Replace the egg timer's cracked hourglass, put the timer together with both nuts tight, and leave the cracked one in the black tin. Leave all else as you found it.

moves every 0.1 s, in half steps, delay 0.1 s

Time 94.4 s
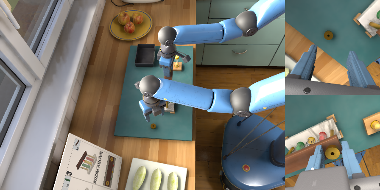C558 R504729426500600500534500594035e583674438 L486730369500600500590500543056e565682355

R500500500500606500500
R500500500500606500500
R501498498500606500500
R501498498499608502500
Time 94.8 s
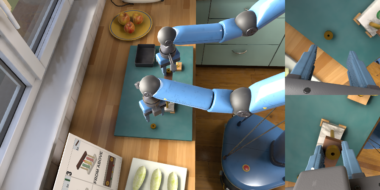C558 R504730426500600500592500539035e583674438 L486730369500600500590500543056e565682355

R500500500499608502500
R502500501500606500500
R500498500500604500500
R500500500500592500500
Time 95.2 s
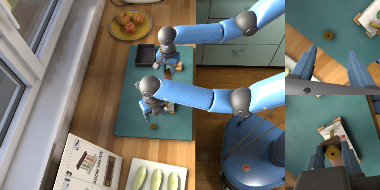C558 R504729426500600500587500451035e583674438 L486730369500600500590500543056e565682355

R500500500500578500500
R500500500500560500500
R500498500500542500500
R502498501500522500500
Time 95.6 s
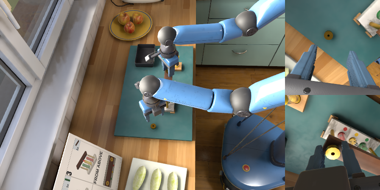C558 R504730426500600500549500413035e583674438 L486730369500600500590500543056e565682355

hold
hold
R500500500
R500500500500500500465
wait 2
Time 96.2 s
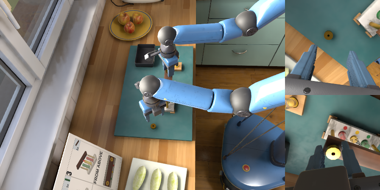C558 R504729426500600500544500410035e583674438 L486730369500600500590500543056e565682355

hold
hold
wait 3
R500498500500486500500
R500498500500472500500
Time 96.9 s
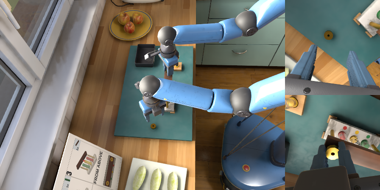C558 R504729426500600500544500410023e583674438 L486730369500600500590500543056e565682355

R500498500500456500500
R500498500500442500500
R500500500500428500500
R500500500500418500500
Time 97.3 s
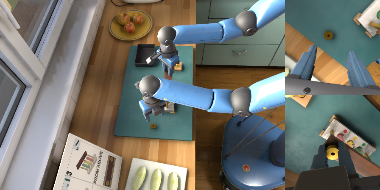C558 R504729426500600500570500429023e583674438 L486730369500600500590500543056e565682355

R500500500500414500500
R500500500500412500500
R500500500500412500500
R500500500500414500500
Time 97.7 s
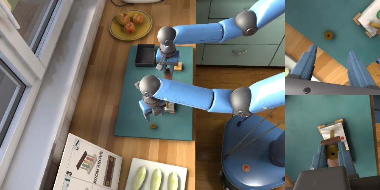C558 R504729426500600500599500485023e583674438 L486730369500600500590500543056e565682355

R500498500500412500500
R501498498500412500500
R501498498500412500500
R501498498500412500500
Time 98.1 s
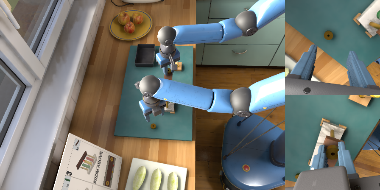C558 R504729426500600500587500550023e583674438 L486731369500600500590500543056e565682355

R502498501500412500500
R502498501500412500500
R502498501500412500500
R503498500500412500500
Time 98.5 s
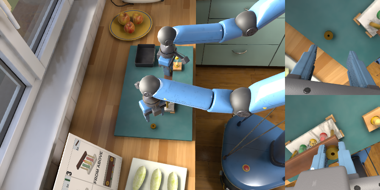C558 R504729426500600500536500593023e583674438 L486731369500600500590500543056e565682355

R503498500500414500500
R503498500500412500500
R502498501500412500500
R502500501500412500500
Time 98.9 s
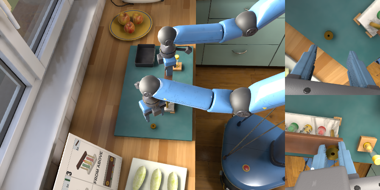C558 R504729425500600500470500596023e583675438 L486731369500600500590500543056e565682355

R502500501500412500500
R503500500500412500500
R502500501500412500500
R502500501500412500500
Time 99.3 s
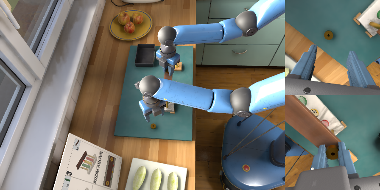C558 R504729425500600500417500556023e583674438 L486731369500600500590500543056e565682355

R502500501500412500500
R500500500500412500500
R500500500500412500500
R500500500500412500500
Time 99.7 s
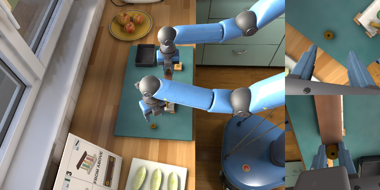C558 R504729425500600500400500492023e583674438 L486731369500600500590500543056e565682355

R502500501500412500500
R502500501500412500500
R502500501500414500500
R502500501500416500500
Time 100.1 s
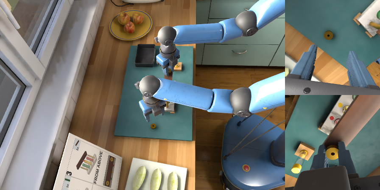C558 R504729425500600500427500431023e583674438 L486731369500600500590500543056e565682355

R502500501500424500500
R502500501500434500500
R500500500500450500500
R500500500500466500500
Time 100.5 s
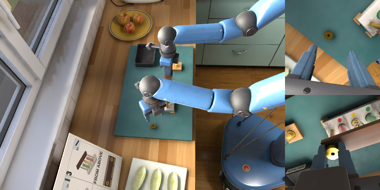C558 R504729426500600500477500403023e583674438 L486731369500600500590500543056e565682355

R500500500500482500500
R500500500500494500500
hold
hold
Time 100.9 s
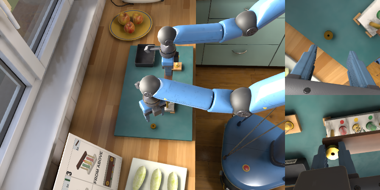C558 R504729426500600500493500400023e583674438 L486730369500600500590500543056e565682355

R502500501500500500515
R500500500500500500512
hold
hold
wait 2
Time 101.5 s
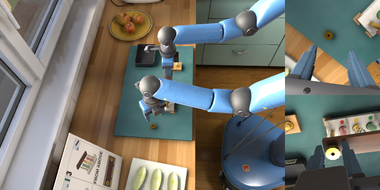C558 R504729426500600500493500400035e583674438 L486730369500600500590500543056e565682355

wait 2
R503500500500516500500
R503500500500534500500
R502500501500552500500
R500498500500570500500
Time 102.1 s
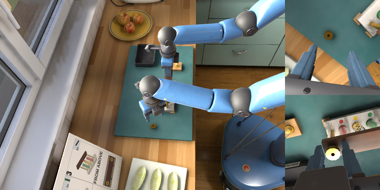C558 R504729426500600500480500402035e583674438 L486730369500600500590500543056e565682355

R500498500500588500500
R501498498500600500500
R500500500500606500500
R500500500500606500500
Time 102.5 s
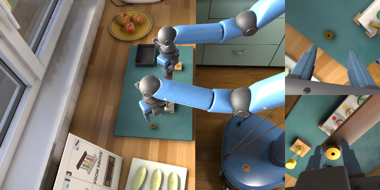C558 R504729426500600500433500426035e583674438 L486730369500600500590500543056e565682355

R500498500500606500500
R502498501500606500500
R502500501500606500500
R500500500500608500500
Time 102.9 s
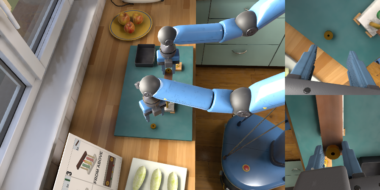C558 R504729426500600500400500508035e583674438 L486730369500600500590500543056e565682355

R500498500500608500500
R501498498500606500500
R501500498500606500500
R500500500500606500500
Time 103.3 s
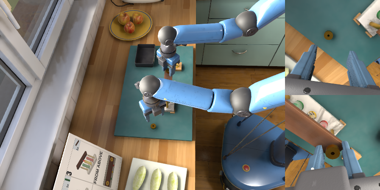C558 R504729426500600500438500579035e583675438 L486730369500600500590500543056e565682355

R500498500500606500500
R502498501500606500500
R502500501500606500500
R500500500498606499500
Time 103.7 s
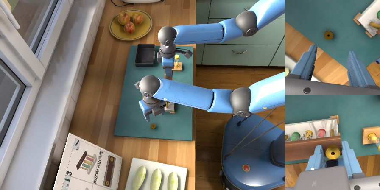C558 R504729426500600500515500599035e583674438 L486730369500600500590500543056e565682355

R500498500500606500500
R500498500500608500500
R501500498500606500500
R501498498500606500500
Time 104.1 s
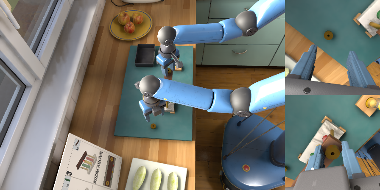C558 R504729426500600500582500557035e583674438 L486730369500600500590500543056e565682355

R501498498500606500500
R500500500500606500500
R502500501500608500500
R502500501502606501500
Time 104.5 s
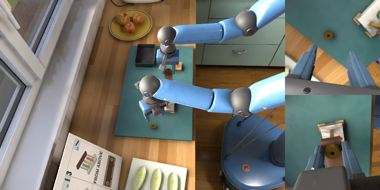C558 R504729425500600500599500490035e583674438 L486730369500600500590500543056e565682355

R500500500502594501500
R500498500500578500500
R500498500500558500500
R500500500500542500500
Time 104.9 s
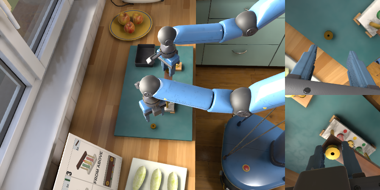C558 R504729426500600500560500420035e583674438 L486730369500600500590500543056e565682355

R500500500500522500500
hold
hold
R501498498500500500465
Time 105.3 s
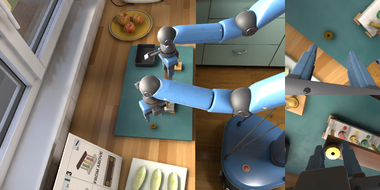C558 R504729426500600500544500410035e583674438 L486730369500600500590500543056e565682355

hold
hold
R502500501
hold
hold
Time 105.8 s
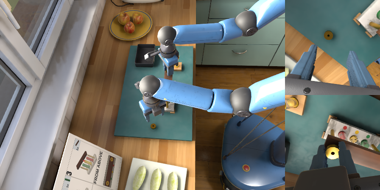C558 R504729426500600500544500410025e583674438 L486731369500600500590500543056e565682355

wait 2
R500500500500486500500
R500500500500472500500
R500500500500456500500
R500500500500442500500
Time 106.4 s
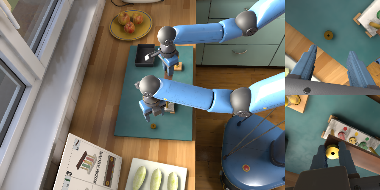C558 R504729426500600500553500415025e583674438 L486730369500600500590500543056e565682355

R500500500500428500500
R502500501500418500500
R502500501500414500500
R502500501500412500500
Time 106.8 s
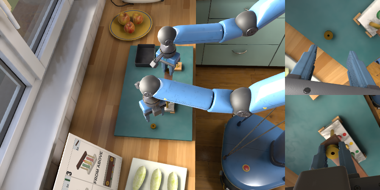C558 R504729426500600500589500454025e583674438 L486730369500600500590500543056e565682355

R502500501500412500500
R502500501498412499500
R500498500498412499500
R500498500500412500500
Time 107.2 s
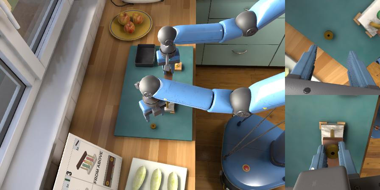C558 R504729426500600500599500510025e583674438 L486731369500600500590500543056e565682355

R500498500500412500500
R500500500500412500500
R500498500500412500500
R502498501500412500500
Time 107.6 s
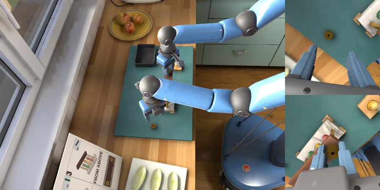C558 R504729426500600500565500576025e583674438 L486730369500600500590500543056e565682355

R500498500500412500500
R500500500500412500500
R500498500500414500500
R500498500500414500500
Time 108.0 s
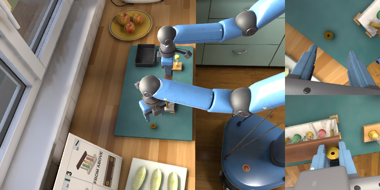C558 R504729426500600500503500600025e583674438 L486731369500600500590500543056e565682355

R500498500500412500500
R500498500500412500500
R502498501500412500500
R502498501500412500500
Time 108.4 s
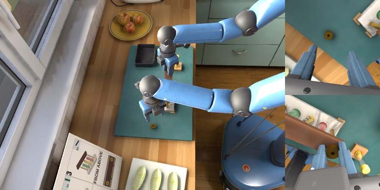C558 R504729425501600500440501580025e583674438 L486730369500600500590500543056e565682355

R501500498500412500500
R501498498500412500500
R500498500499412502500
R502498501499412502500
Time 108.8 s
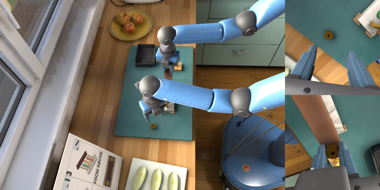C558 R504728425501600500403501525025e583674438 L486731369500600500590500543056e565682355

R503500500500414500500
R501498498500412500500
R500498500500412500500
R500498500500412500500
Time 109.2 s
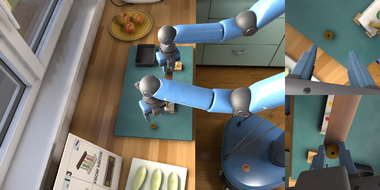C558 R504728425500600500405500468025e583674438 L486730369500600500590500543056e565682355

R500498500500412500500
R500500500500414500500
R500500500500424500500
R500498500500436500500
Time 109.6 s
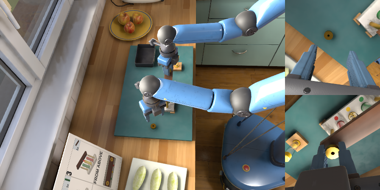C558 R504728426501600500453500412025e583674438 L486730369500600500590500543056e565682355

R501498498499450502500
R501498498499466502500
R500500500500482500500
hold
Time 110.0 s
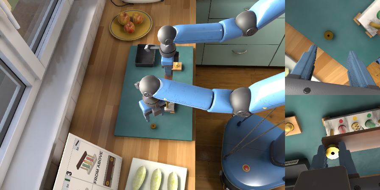C558 R504728425500600500490500400025e583674438 L486731369500600500590500543056e565682355

hold
hold
R503496500
R503494500
R503492500
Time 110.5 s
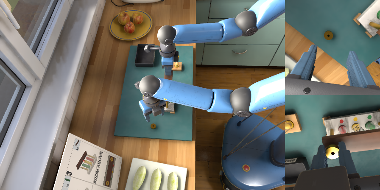C558 R504728425500600500493500400025e583674438 L486731369500600500590500543056e565682355

R500490500
R500492500
R500494500
hold
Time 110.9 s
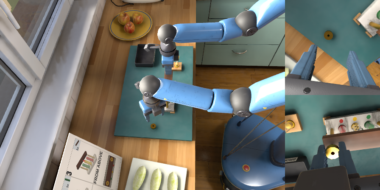C558 R504726425500600500493500400025e583674438 L486730369500600500590500543056e565682355

hold
R504490508
R507482521500502500500
R513484538500508500500
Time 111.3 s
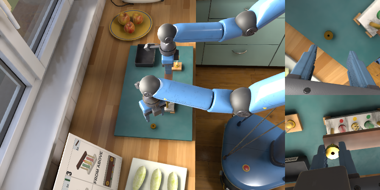C558 R504726426500600500493500400025e583674438 L486731369500600500590500543056e565682355

R518492552500514500500
R519498563500518500500
R521502570501520498500
R522502573501520498500
